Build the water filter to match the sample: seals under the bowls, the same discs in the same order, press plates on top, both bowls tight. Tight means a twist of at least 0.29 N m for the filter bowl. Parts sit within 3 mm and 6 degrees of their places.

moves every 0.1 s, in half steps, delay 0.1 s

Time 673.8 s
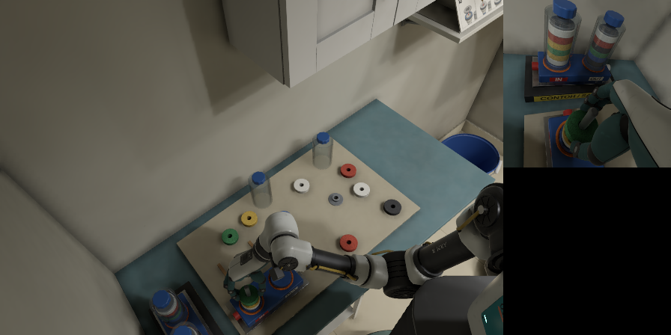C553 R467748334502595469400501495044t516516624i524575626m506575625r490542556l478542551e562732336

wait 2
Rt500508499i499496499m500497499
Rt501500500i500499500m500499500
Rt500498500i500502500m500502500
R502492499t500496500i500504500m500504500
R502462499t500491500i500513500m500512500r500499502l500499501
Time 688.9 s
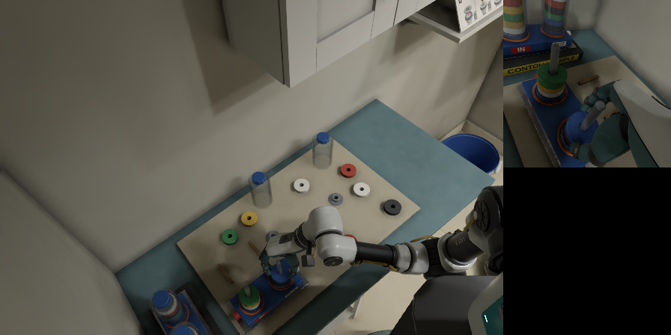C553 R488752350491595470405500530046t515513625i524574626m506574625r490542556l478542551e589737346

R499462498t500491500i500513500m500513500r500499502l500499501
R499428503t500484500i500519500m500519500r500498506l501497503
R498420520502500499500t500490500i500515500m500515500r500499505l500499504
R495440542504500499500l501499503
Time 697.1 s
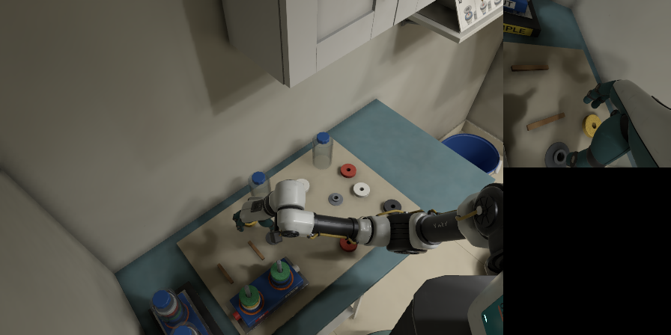C553 R472752385502600508403500523078t515500624i524593626m507593625r490540565l478539559e570729361

R467542578514512498500
R473536564510510499500
R485518537
R495504510504500501500
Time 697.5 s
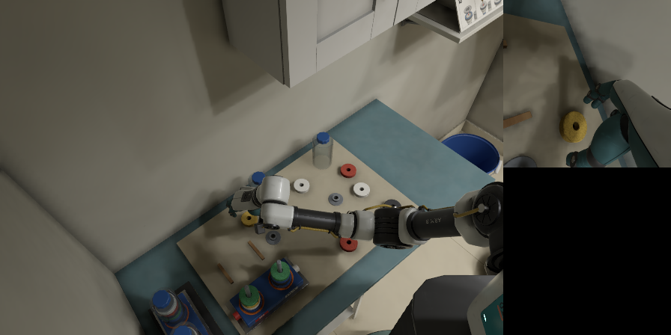C553 R465761401506599515405501530078t515500624i524593626m507593625r490540566l479539559e562725363

R501498497
hold
hold
R501514497t500512500i499489500m500488500
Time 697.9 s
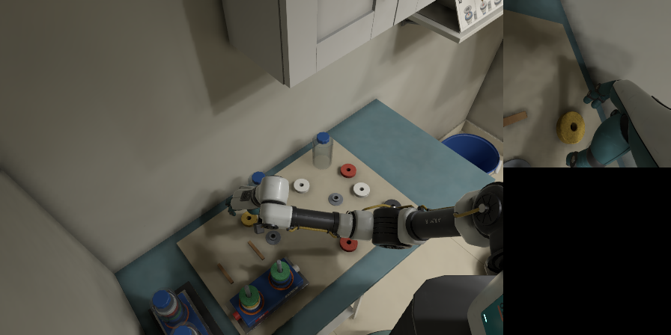C553 R465761402505598516405500530078t515500624i524593626m507593625r490540566l479539559e561725363

R501530497
R501532497t500512500i500489500m500488500
R502522499t500511500i500489500m500488500
R502510499t500510500i500489500m500490500
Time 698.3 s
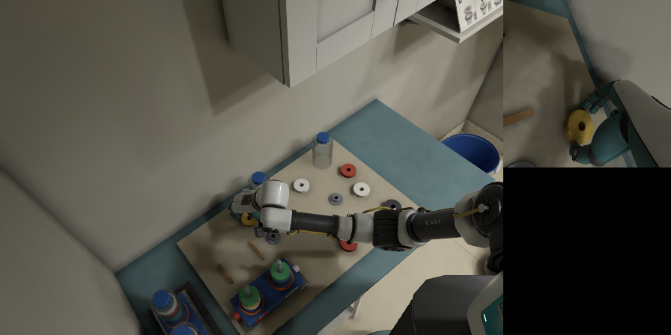C553 R465767402505598516405500530053t515513624i524581626m507580625r490540566l479539559e561726362

Rt500508500i500495500m500495500
Rt500499500i500499500m500499500
R503494497t501505499i500497499m500497499r500500499
R500468494t501511498i499494499m499494498r500500497l501500497
R494440489t501515498i499493499m499493498
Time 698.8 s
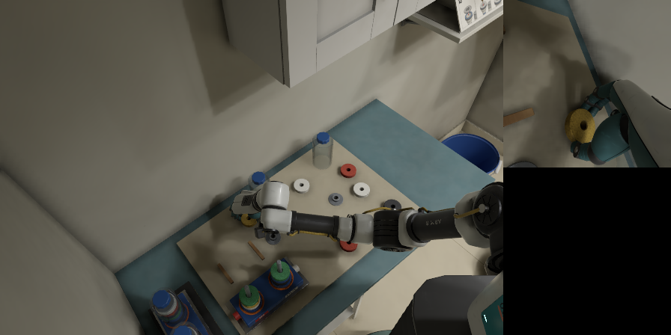C553 R465768402505598516405500530045t515515625i524576626m507575625r490540565l479539559e561726362

R474432466501498502500r500500497
R457446440500496500500t501515498i500491499m500492499r500500497l501500498
R450460430500496500500l501500498
R455470439r500500497l500500498
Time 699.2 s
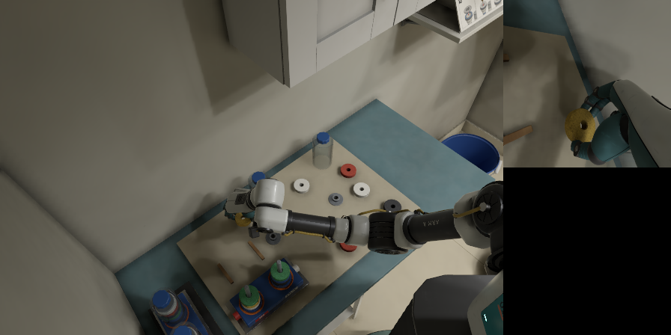C553 R460757395505599517404500528043t515517624i524575626m506574625r490540562l479539556e556725358

R475482464500498500500m500493498r500500497l500500498
R494490487
Rt500515497r500501498l500501498
hold
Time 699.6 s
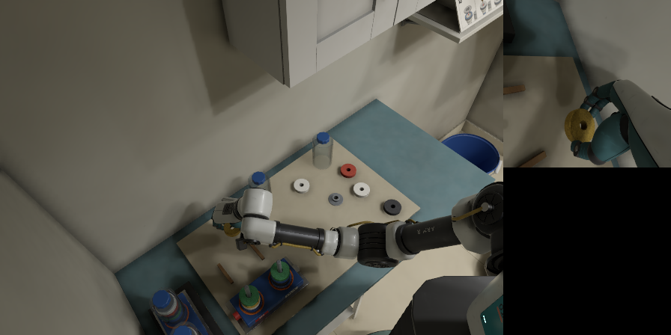C553 R454753387505598517404500527042t515517625i524575626m506574625r491540558l479539553e550723352

hold
Ri498492498r499501499l500501499
hold
B493498503
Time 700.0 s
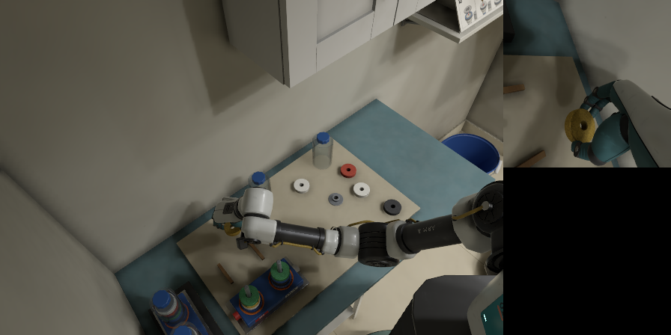C553 R454753387505599516404500527042t515517624i524575626m506574625r490541557l479540552e550723352

Ri499492499r500502499l500501499 B482496507
B469493511
B458490515
B449487519
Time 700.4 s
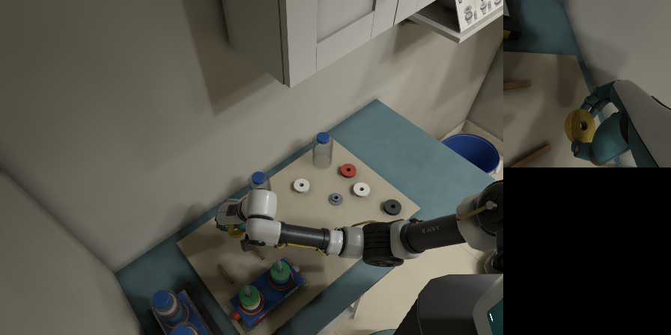C553 R458754386505599517403500525043t515517624i524575626m506574625r490542556l478542551e557724353

B445486520
B444486521
B445486521
B451487519
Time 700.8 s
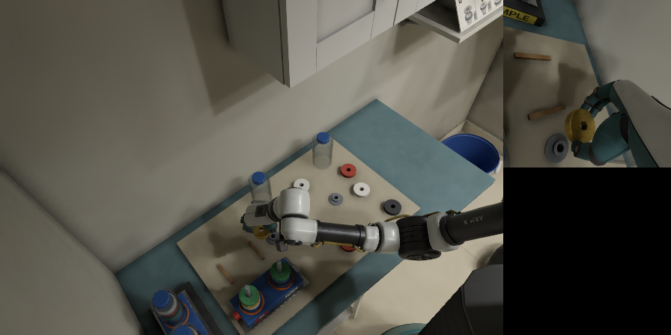C553 R478753383503599517402500519043t515517624i524575626m506574625r490543556l478542551e576723355

B457489516
B466492513
B479495508
hold
